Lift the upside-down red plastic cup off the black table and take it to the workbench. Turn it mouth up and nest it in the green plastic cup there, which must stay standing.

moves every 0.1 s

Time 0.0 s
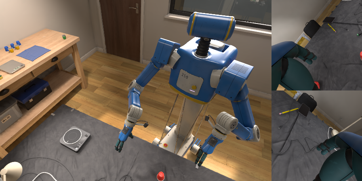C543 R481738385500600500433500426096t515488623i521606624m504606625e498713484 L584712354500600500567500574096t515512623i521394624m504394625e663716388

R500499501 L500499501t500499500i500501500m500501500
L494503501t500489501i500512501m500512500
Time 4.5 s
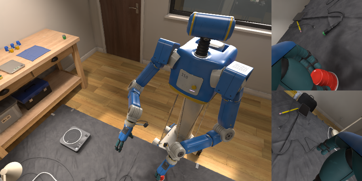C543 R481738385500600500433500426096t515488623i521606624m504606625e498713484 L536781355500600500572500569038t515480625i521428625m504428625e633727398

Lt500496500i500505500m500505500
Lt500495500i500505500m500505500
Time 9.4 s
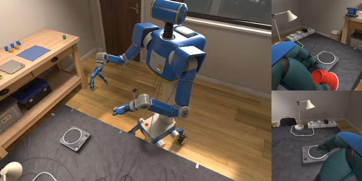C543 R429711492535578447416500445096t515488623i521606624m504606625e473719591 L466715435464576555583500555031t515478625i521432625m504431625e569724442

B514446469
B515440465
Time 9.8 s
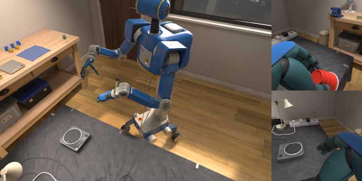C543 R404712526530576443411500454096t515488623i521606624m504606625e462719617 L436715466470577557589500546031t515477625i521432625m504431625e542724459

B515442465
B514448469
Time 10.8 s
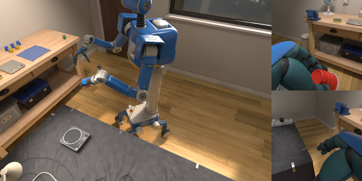C543 R380711568520578440405500468096t515488623i521606624m504606625e447719653 L402714504478576562595501533031t515478625i521432625m504431625e503724484

B538455461
B541452458
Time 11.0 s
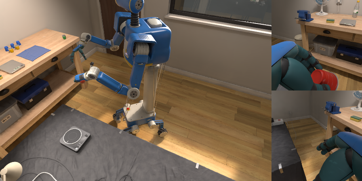C543 R367712584517577439404500473096t515488623i521606624m504606625e441719663 L386715518482576562596500527031t515477625i521432625m504431625e487724491

B542451456
B541453457
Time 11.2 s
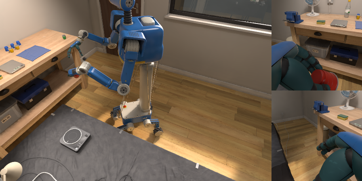C543 R358712598515577437403500478096t515488623i521606624m504606625e435719674 L374715531486577563597500523031t515477625i521432625m504431625e470724500

B538457461
B533464467
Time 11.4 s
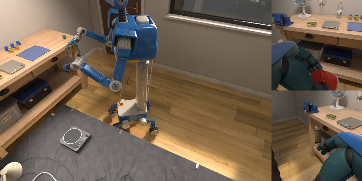C543 R347712617510577436401500485096t515488623i521606624m504606625e430719685 L357715550490577563599500515031t515477625i521432625m504431625e455724509

B524472474
B516482483
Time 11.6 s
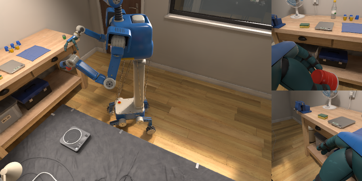C543 R341713629508576436401501489096t515488623i521606624m504606625e427719692 L348715561493577564599500511031t515477625i521432625m504431625e445724515

B508491492
B508495493
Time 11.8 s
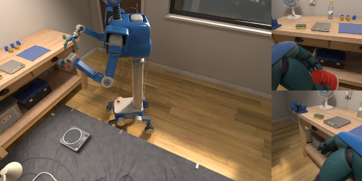C543 R339713633507576436400500490096t515488623i521606624m504606625e426719695 L346715565494577563600500510031t515477625i521432625m504431625e442724517

B515491487
B528483478
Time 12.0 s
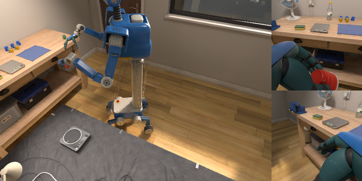C543 R339711634505577436400499492096t515488623i521606624m504606625e424719697 L345714566494576564600501508031t515478625i521432625m504431625e438724519

B538476469
B546470462
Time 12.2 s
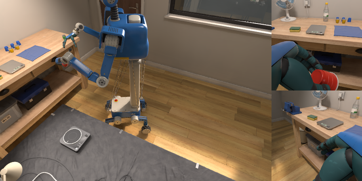C543 R332711642502577437400500496096t515488623i521606624m504606625e420719703 L335714574497576565600501504031t515478625i521432625m504431625e426724525

Lt501494499 B552467457
B555466455
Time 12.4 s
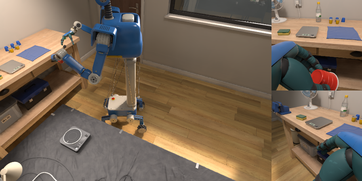C543 R322712659499577436400500502096t515488623i521606624m504606625e416719712 L320715590501576565600500498031t516477625i521432625m504431625e409724534

B554466455
B551468457
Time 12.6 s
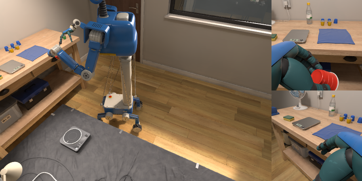C543 R314712676495577436400500509096t515488623i521606624m504606625e411719722 L308715607506577564600500491031t516477625i521432625m504431625e393724545

B545472462
B536479470
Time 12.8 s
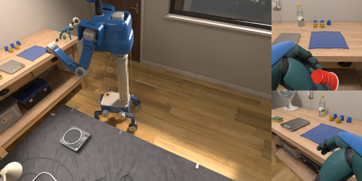C543 R308712690491577436401500515096t515488623i521606624m504606625e407719730 L298715622509577564599500486031t516477625i521432625m504431625e380724554

B526484478
B514492488
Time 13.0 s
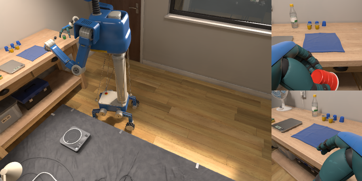C543 R304713699489576436402501518096t515488623i521606624m504606625e405719735 L292715632512577563598500482031t516477625i521432625m504431625e372724560

B508496493
B513497490
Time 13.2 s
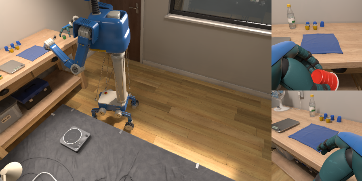C543 R304712701488576437402500519096t515488623i521606624m504606625e405719736 L291715634512577563598500481031t516477625i521432625m504431625e370724562

B526492481
B539488471
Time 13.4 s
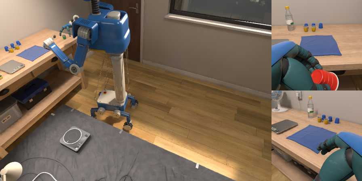C543 R303711703486577438402499521096t515488623i521606624m504606625e403719739 L289714637513576563598501479031t516477625i521432625m504431625e363724566

B549484462
B556482456
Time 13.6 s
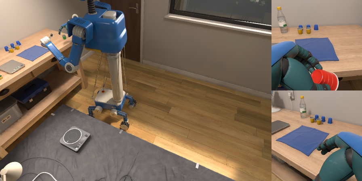C543 R296711715483577439404500527096t515488623i521606624m504606625e399719745 L278715649517576563596500474031t516477625i521432625m504431625e350724574

B561480453
B562480452
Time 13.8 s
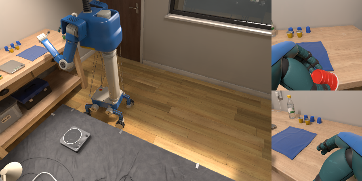C543 R290712732479577439406500533096t515488623i521606624m504606625e395719753 L267715667521576561594500467031t516477625i521432625m504431625e335724586

B559481454
B553484459
